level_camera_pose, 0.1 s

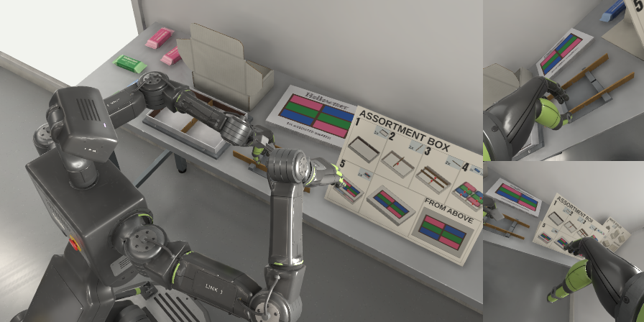R 131 1031 771, 0 100 0, 75 0 66, 96, tips 15 -12 123, 21 106 124, 4 106 125, -13 107 122, -28 104 102. L 21 1253 1073, 1 100 0, -57 1 -82, 25, tips 15 -27 124, 23 -66 126, 7 -67 125, -10 -40 66, -21 -39 59. Base. Camera 1329, -3 76 64, 100 3 0
R533758443500600500575500566096t500500500i500500500m500500500r500500500l500500500 L505813518501600500443501418025t500500500i500500500m500500500r500500500l500500500 B500500500

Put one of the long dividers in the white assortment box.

R532758443500600500575500566096 L506815518501600500444501417025r500500499
